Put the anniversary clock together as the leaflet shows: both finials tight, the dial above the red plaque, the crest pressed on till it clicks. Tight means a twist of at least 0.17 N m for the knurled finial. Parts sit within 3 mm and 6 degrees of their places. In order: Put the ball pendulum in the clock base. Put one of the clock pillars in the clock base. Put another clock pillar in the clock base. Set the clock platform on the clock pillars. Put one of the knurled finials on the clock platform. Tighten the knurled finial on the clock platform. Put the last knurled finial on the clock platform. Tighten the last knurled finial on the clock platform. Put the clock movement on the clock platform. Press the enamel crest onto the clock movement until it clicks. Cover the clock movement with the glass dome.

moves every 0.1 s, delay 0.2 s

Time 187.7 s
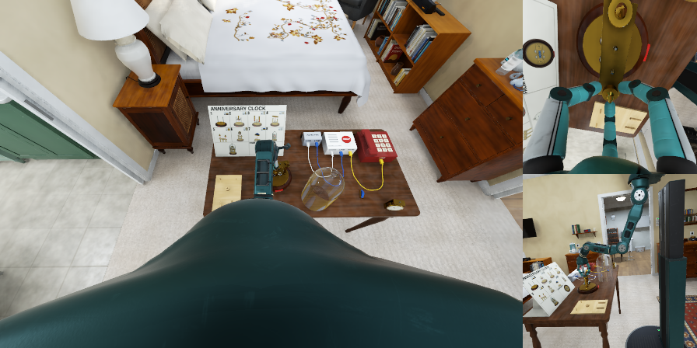C563 R503687363501600501475501403031t500477653i521512652m480512652e495637280 E497562

hold
hold
R500499500499502500500t500506500i496498500m504498500
R500499500499503500500m508495500
R500500500500504500500t500506500i496498500m504498500
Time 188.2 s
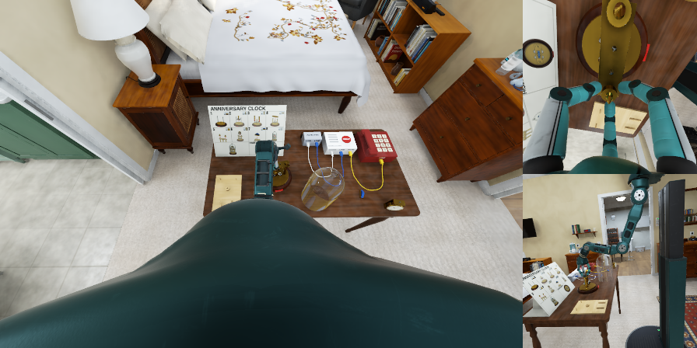C563 R503688363500600500475501403030t500477653i520512652m480512652e496637280 E497562

R500500499500507500500t500500499i496498500m504498500
R500500499500524500500i496498500m499500500
R500500499500543500500t500504498i499499499m502499499
R500500500500554500500t500509497i496498497m505497497
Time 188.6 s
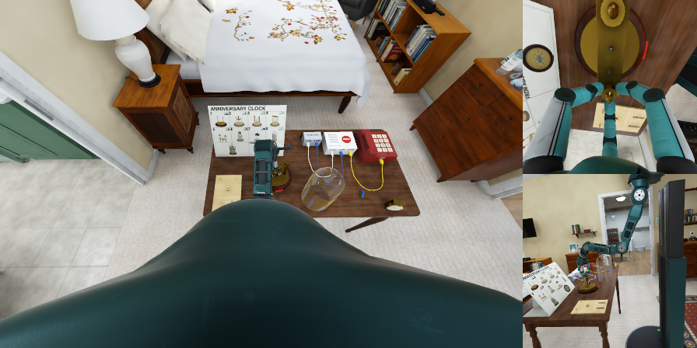C563 R503687363500600500466500406023t500479653i517510653m484509653e495637281 E497562

R499500500500556500500t500512496i492495495m510494495
R499500500500556500500t500512496i490494495m512493494
R499500500500556499500
R500499500500556500500i491495496
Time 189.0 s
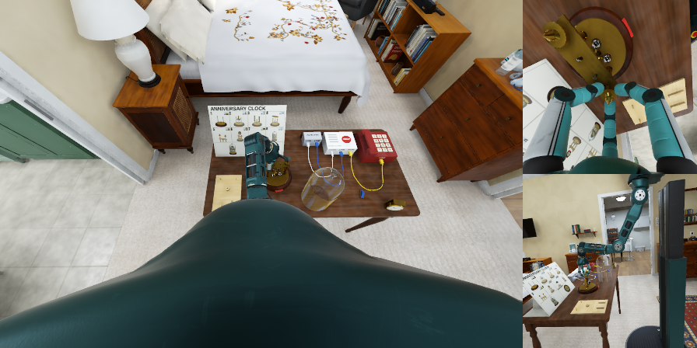C563 R503687363500600500411500454020t500481653i514508651m484509652e492633287 E497562

R500499500500555500500
R500500500499555500500
R501499500499552500500
R501499499499534500500
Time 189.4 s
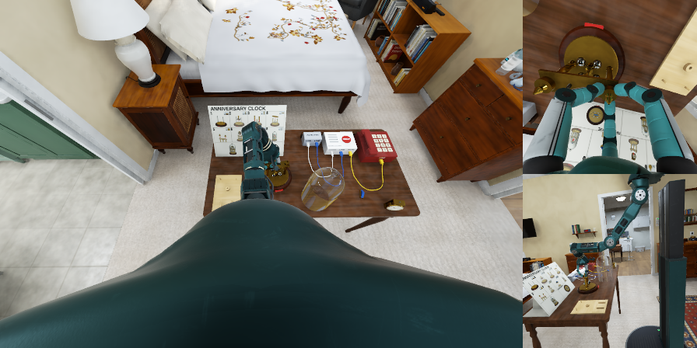C563 R503687363500600501405500530019t500481653i514508651m484509652e490625300 E497562

R501499499500514500500
hold
hold
R501500499500498500500t500507497i493496497m509495496
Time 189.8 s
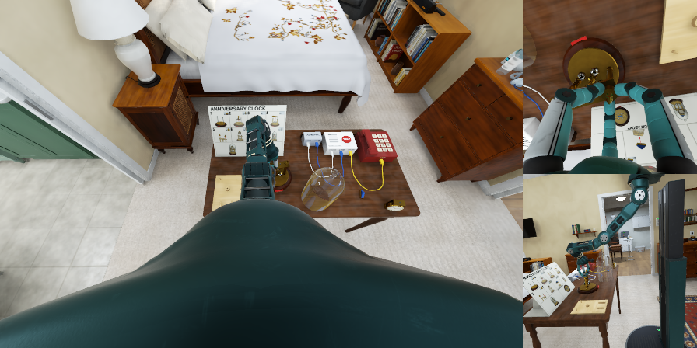C563 R503687363501600500424500565019t500482653i515508652m484509652e492616309 E497562

R501500500500493500500t500502499i497499499m503498499
R500501500500475500500t500499500i501500500m499500500
R500501500500456501500t500499500i501501500
R500500500500445500500t500498500i502501500m498501500
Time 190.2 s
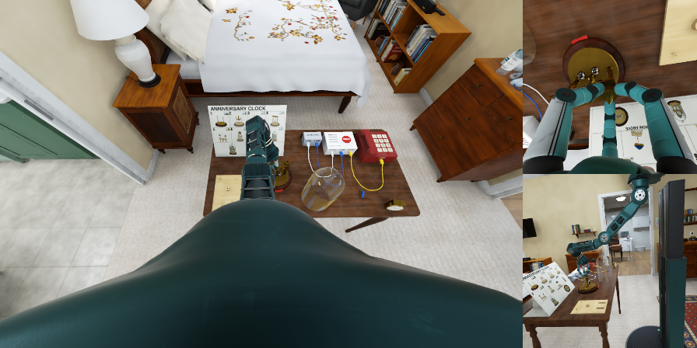C563 R503687363500600500420501560020t500481653i515509652m483510653e492616309 E497562

R501500500501442500500t500498500i502501500m498501500
R501500501501442500500t500496499i503502499m496502499
R500500501501443500500i503502500m498501500
R500500500501444499500
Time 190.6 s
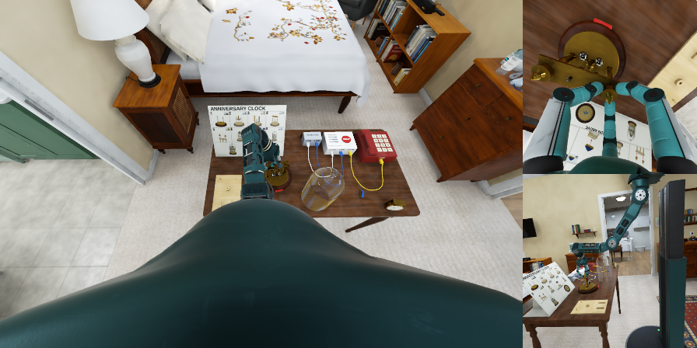C563 R503687363500600500401499489025t500479653i517510652m481511653e490627298 E497562

R501500499501444500500
R501500499500443500500
R501500500501447500500t500501500
R501500501501466500500
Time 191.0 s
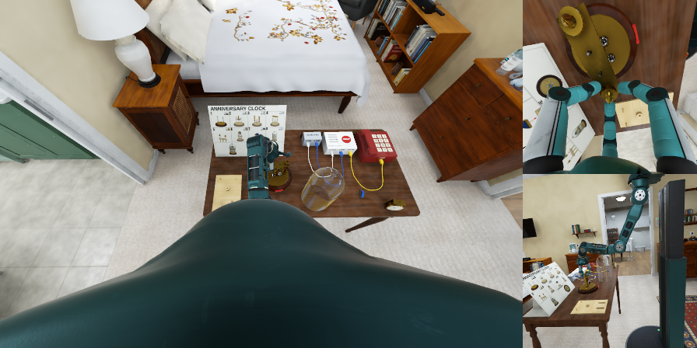C563 R503687363500600499439499421031t500476652i520511652m480512653e493635285 E497562

R501500501501486500500
hold
hold
R499500500500502500500t500502500i498499500m503498499
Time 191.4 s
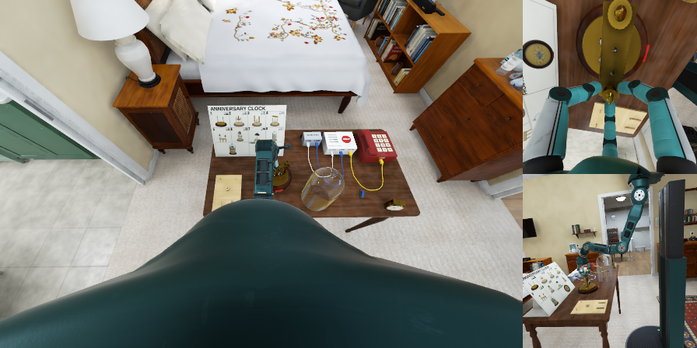C563 R503687363501600500475500403030t500476652i520511652m480512653e495637281 E497562

R499500500500504500500t500505500i496498500m505497499
R499500500500504500500m505497500
R499500499500507500500t500505500i496498500m504498500
R499500499500524501500t500501500i499500500m501500500
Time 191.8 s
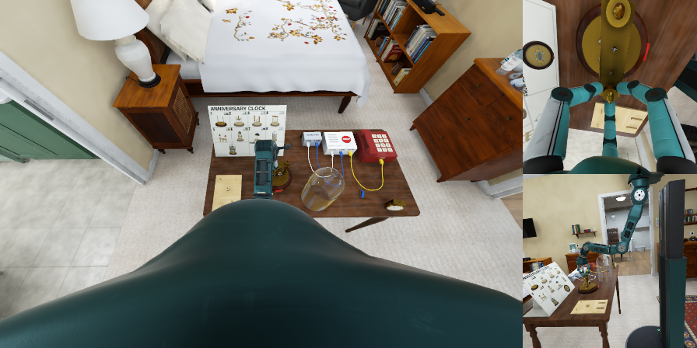C563 R503687363501600500472500404024t500480652i518510652m483510652e495637281 E497562

R500500499500543501500t500504498i495497497m504498497
R500501500500554500500t500507496i492495495m508495495
R500501500500556499500t500510496i490494495m510494495
R500500500500556499500t500509496i491495496m509495496
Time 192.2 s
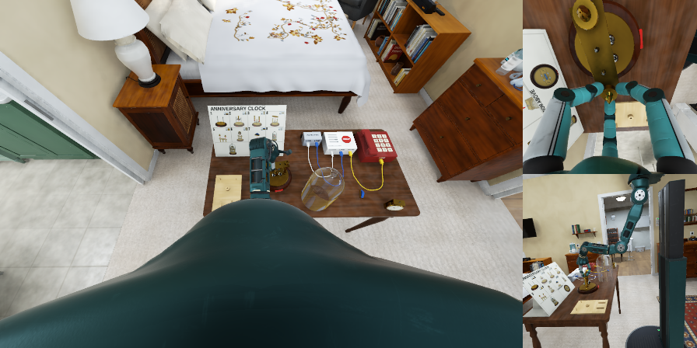C563 R503687363499600500436500423021t500480653i516509652m484509652e494636283 E497562

R500499500500556500500
R500499500499556500500i492495496
R500499500499556500500
R500500500500555500500
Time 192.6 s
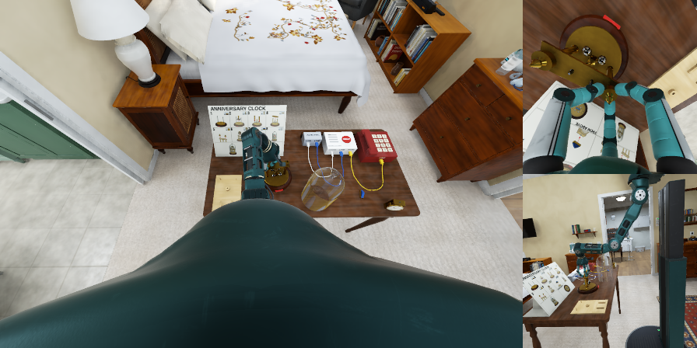C563 R503688363500600501400500492020t500481652i515509651m485509652e491630294 E497562

R500500500500552500500
R500499499500534500500
hold
hold
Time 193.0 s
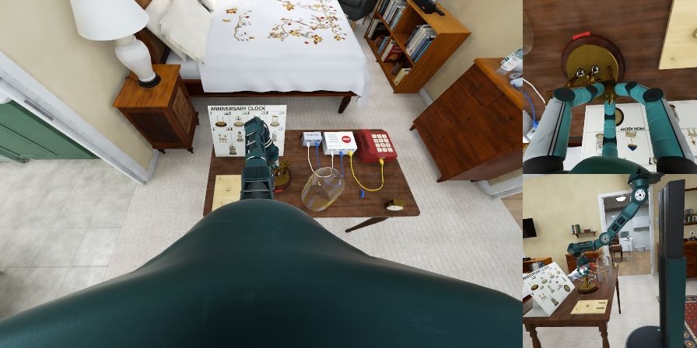C563 R503688363501600500421500561020t500481652i516509651m485509652e491618308 E497562

hold
R500499499500499500500t500504498i496497498m504497498
R500499499500494500500t500500499i500500501m501500500
R500500500500475500500t500499500i501500500m499500500
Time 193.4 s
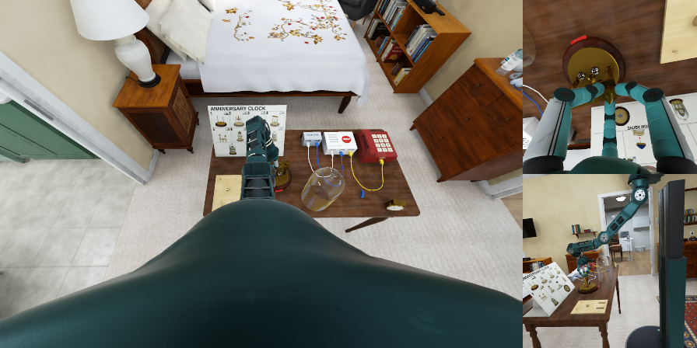C563 R503688363501600500424500565020t500481652i515509651m485509652e492616310 E497562

R500500500500456500500t500498500i501501500m499501500
R500500499500446500500t500498500i502501499m498501500
R500500499500444500500t500498500m498501500
R500500500500443500500
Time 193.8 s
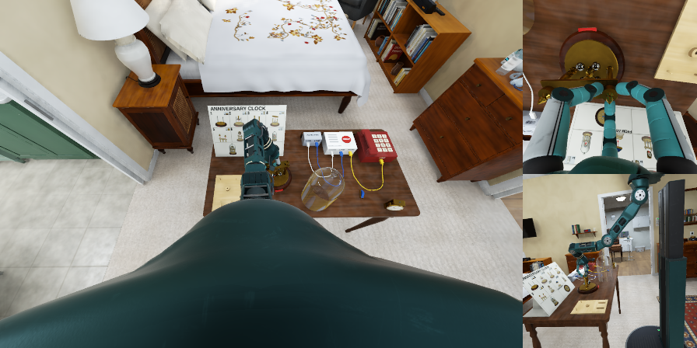C563 R503688363500600500404500528024t500479652i517510652m483510652e491621304 E497562

R500500500500443500500t500499500i501501500m498501500
R501500500500444500500t500499500i502501501
R501500499501444500500m498501500
R501500499501444500500
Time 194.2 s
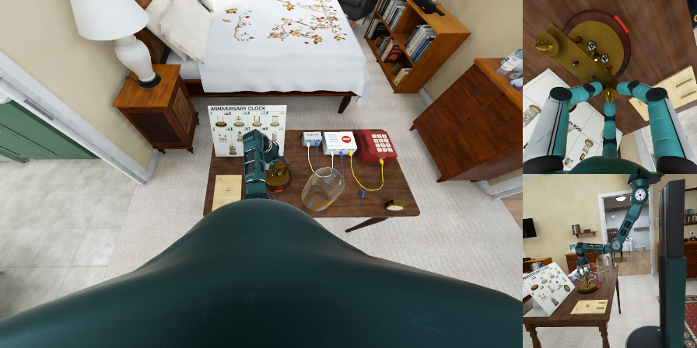C563 R503688363500600499413499451027t500477652i519511651m481511652e491631291 E497562

R500500499501447500500t500499500
R500500500501465500500
hold
hold
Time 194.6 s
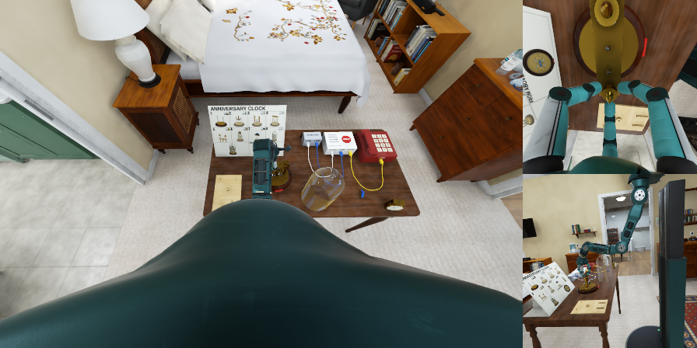C563 R503687363500600500470500405030t500477652i520511652m480512652e495636282 E497562

R500500500
Rt500502500i498499500m502499500
R500499500500502500500t500508500i496498500m504498500
R500499500500503500500t500509500
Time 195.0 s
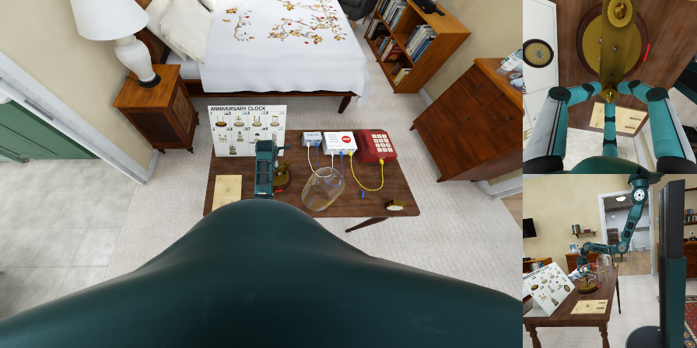C563 R503688363500600500475500403030t500476652i520511652m480512652e496637280 E497562

R500500500500504500500t500504500i496498500m504498500
R500500499499507500500t500498500i499500500m504498500
R500501499499524500500t500503499i498499499m502499499
R500501499500543500500t500507497i494497497m505497497
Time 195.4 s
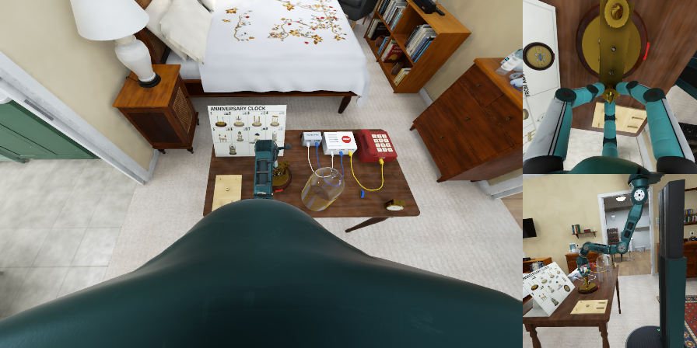C563 R503687363500600500471500404023t500481653i517510653m483510653e495637280 E497562

R500501500500554500500t500512496i490494495m508495495
R500500500500556500500t500512495i490494495m509494495
R500500501500556499500
R500499501500555499500t500510496
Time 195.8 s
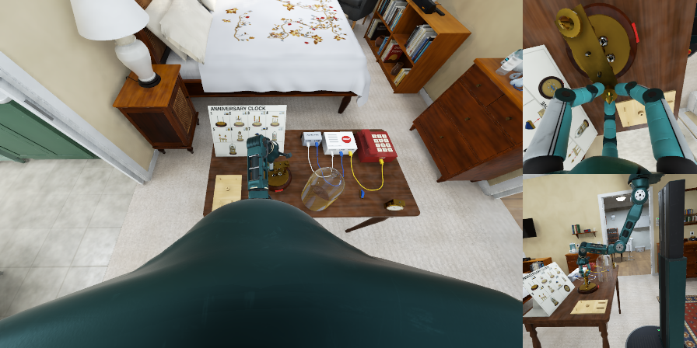C563 R503688363499600500422500437020t500482653i515509652m484509652e493635285 E497562

R500499501500555500500
R500500501500556500500
R500499501500556500500
R500499501500552500500
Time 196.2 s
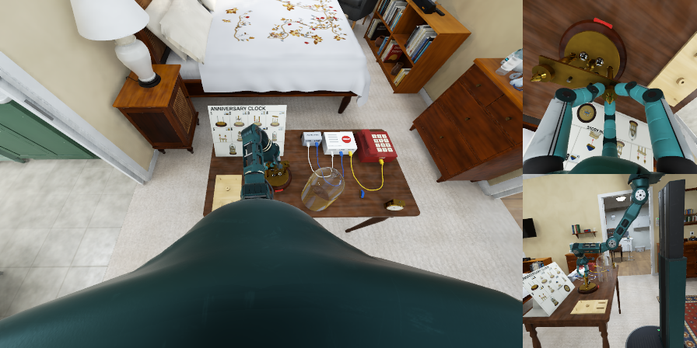C563 R503688363500600501401500511019t500482653i515509652m484509652e490627297 E497562

R500499500499534500500
hold
R500499500500502501500
hold
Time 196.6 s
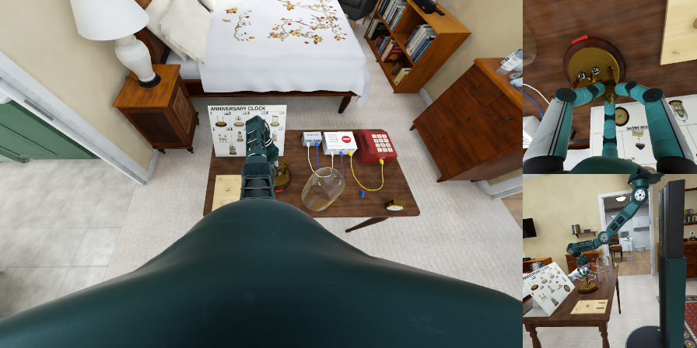C563 R503687363501600500424501565019t500482653i516509652m484509652e491616310 E497562

hold
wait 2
R500499501
R500498502
hold
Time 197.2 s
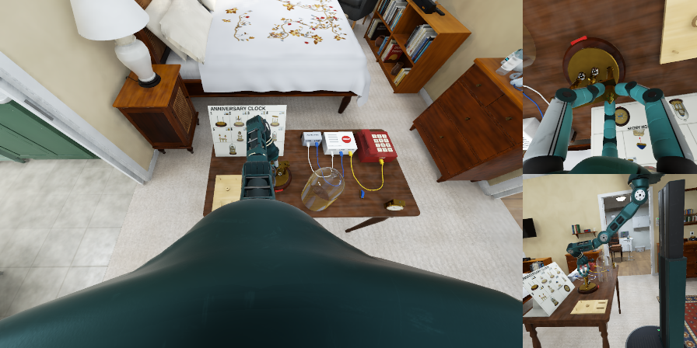C563 R503687363500600500424500565019t500482653i516509652m484509652e492616310 E497562

Ri491493495
Rt500510495i491493495m508494496
Ri491493495m508494496
R500499501t500505498i495496498m504497498
R500499500501498500500t500500501i499500500m500500499
R500499500501485500500t500499500i501500500m499501500
R500500501500465500500t500499500i501501500m499501500
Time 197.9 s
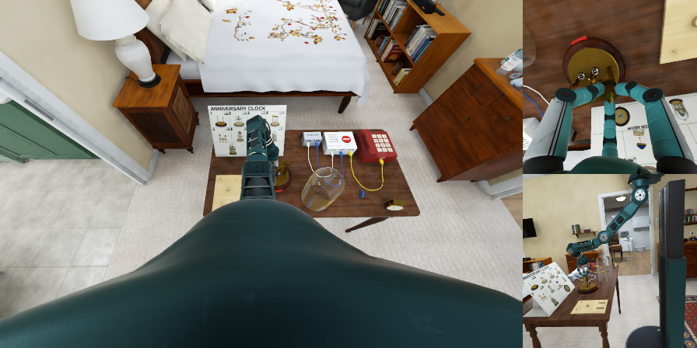C563 R503687363500600500424500565020t500482653i516509652m484509652e492615311 E497562

R499501500500450500500t500498499i502501499m498501500
R500501499500444500500t500498499i502501499m497502500
R500501499500443499500t500497499i503502499m498501500
R500500499500444499500t500497500i501501500
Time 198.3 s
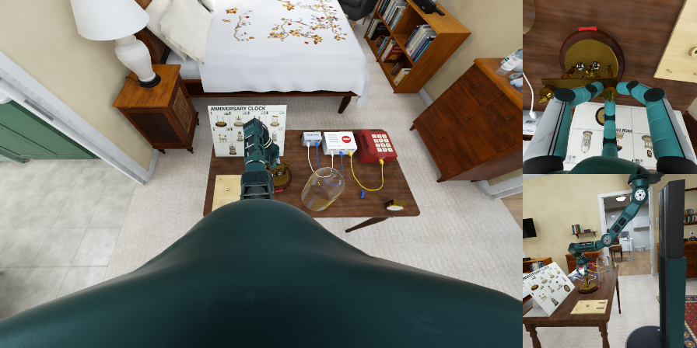C563 R503687364500600500404500528025t500479653i518511653m483510652e490622303 E497562

R500500499500444500500
R500500499500444500500m499501501
R501500499500443500500i500500501
R501501499500443500500
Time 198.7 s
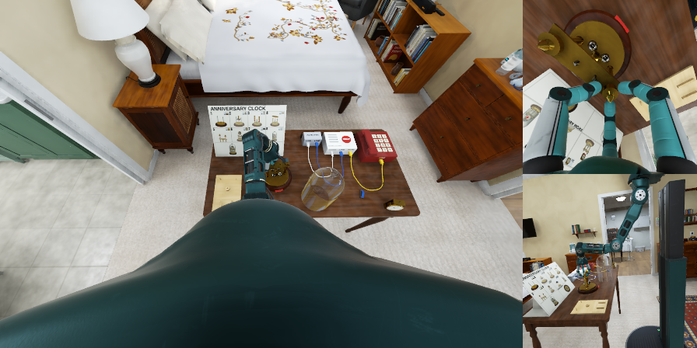C563 R503687364500600500413500451029t500476653i520512652m481511652e492632290 E497562

R501500500501456500500
R501500501501477500500
Rm499500500
hold
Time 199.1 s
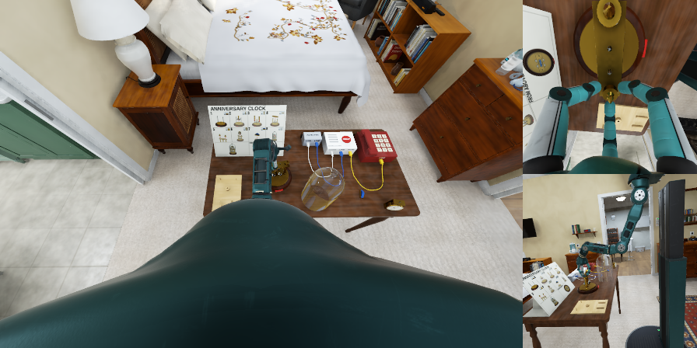C563 R503687364501600500469500405031t500476653i520512653m480512653e495636281 E497562

hold
hold
R500500499
R500501498
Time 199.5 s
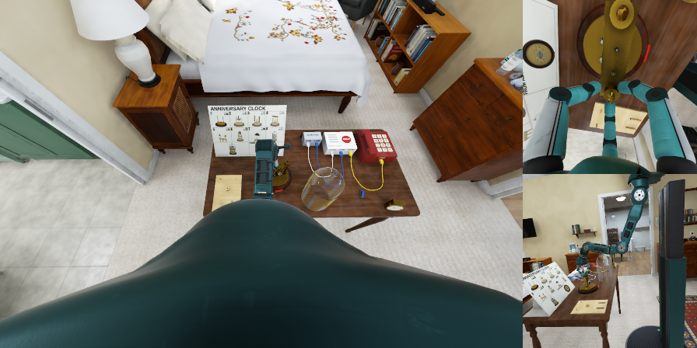C563 R503687364501600500475500403031t500476653i520512653m479512653e496636281 E497562

hold
hold
hold
R500500500500502500500t500506500i495497500m505497500
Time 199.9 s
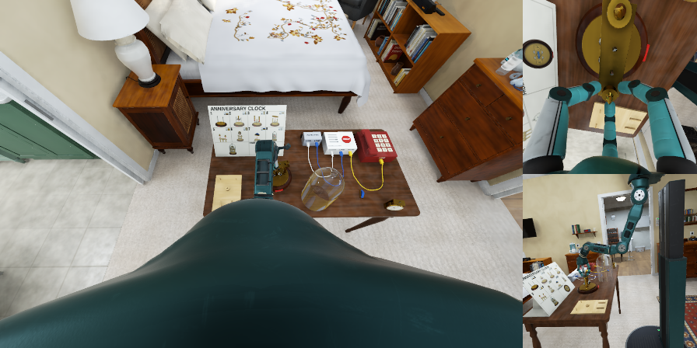C563 R503688363501600500475500403031t500476653i520512653m479512653e496637281 E497562

R500500500500503500500
R499500500500504500500t500506500i495497500
R500500500500507500500t500506500i495497500m505497500
R500500500500524500500t500504498i495497497m504498498
R500500499500543500500t500507496i491495495m508496496
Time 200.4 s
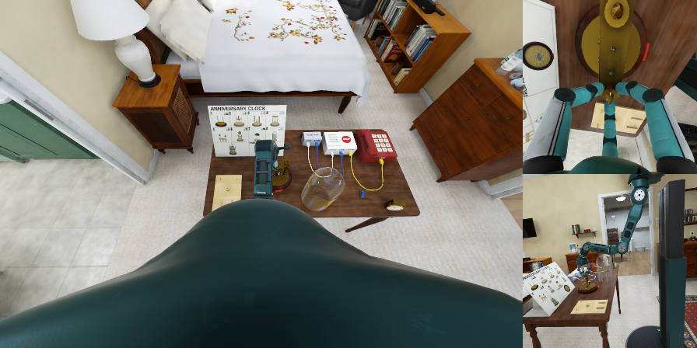C563 R503688363501600500472500404022t500480653i517510653m483510653e495637281 E497562

R499500499500554500500t500510495i488493493m512493493
R499499500500556500500t500510495
R500499500500556500500m511494494
R500499500500556500500
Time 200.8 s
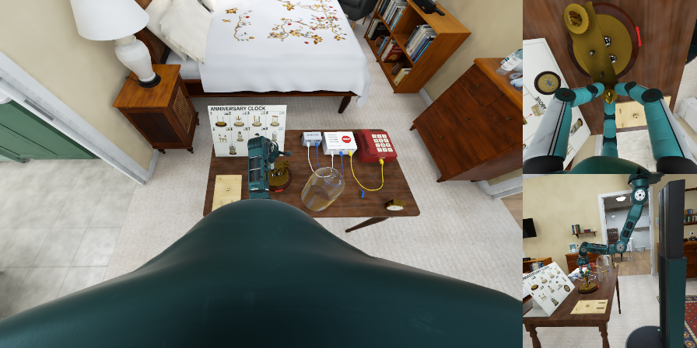C563 R503688363500600500429500430020t500481653i515509653m484509653e493635285 E497562

R499499500500556500500
R499499500500555500500
R500499500499555500500
R500499500499552500500
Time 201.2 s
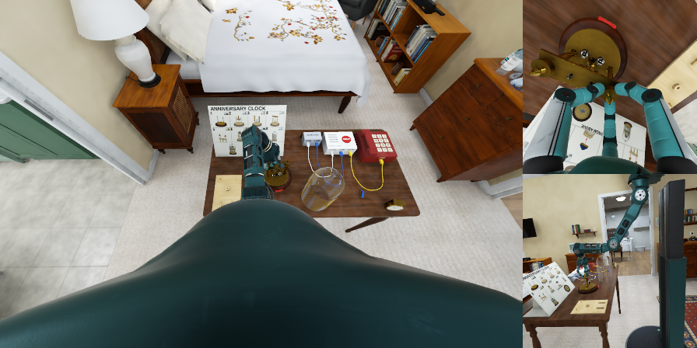C563 R503688363500600501400500501019t500482652i515509653m484509652e490627297 E497562

R500499500499534500500
R500499500500514500500
Rt500507497i491495495m509495495
Rt500506497i493496496m507496496
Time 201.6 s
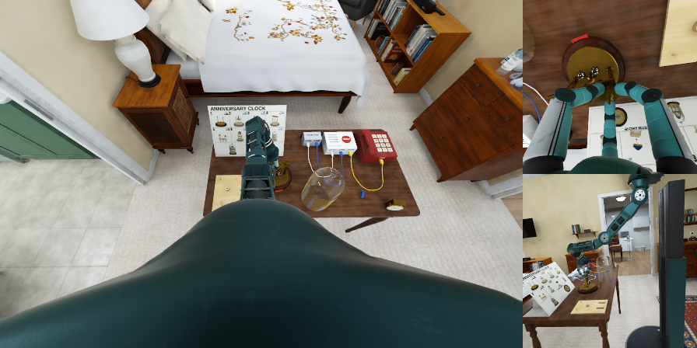C563 R503688363500600500423500563019t500482652i515509652m484509652e492616309 E497562

R500499500
hold
R500498501t500506498
hold
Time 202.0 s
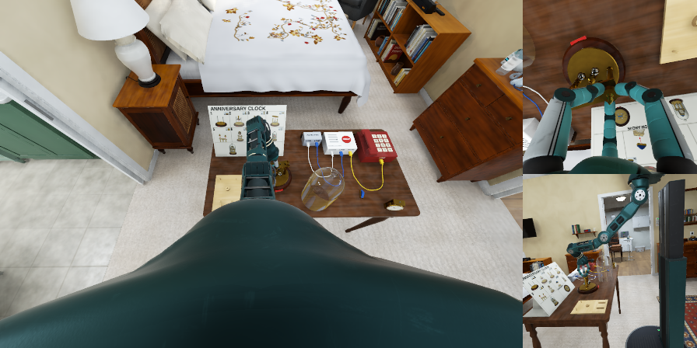C563 R503688363500600500424500565020t500482652i515509652m484509652e492616310 E497562

R500498501
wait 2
R500499501500498500500t500503498i496498498m504498498
R500499501500494500500t500501500i499500500m500500501
R500499501500476500500t500499500i501500500m499501500
